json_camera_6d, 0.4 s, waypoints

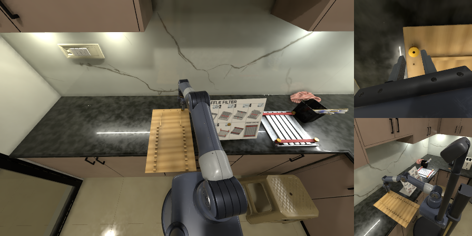R 48 -98 1010, 0 62 78, 29 75 -60, 36. Base. Head 0 52. Camera 787, 0 -62 -78
{"arm": {"position": [0.048, -0.098, 1.010], "rotation": [0.957, -0.228, 0.177, 0.288, 0.749, -0.596], "gripper": 0.036}, "base": [0.000, 0.000, 0.000], "head": [0.000, 0.899]}

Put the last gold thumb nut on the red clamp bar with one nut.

{"arm": {"position": [0.047, -0.076, 1.034], "rotation": [0.950, -0.243, 0.195, 0.311, 0.744, -0.591], "gripper": 0.036}, "base": [0.000, 0.000, 0.000], "head": [-0.001, 0.898]}
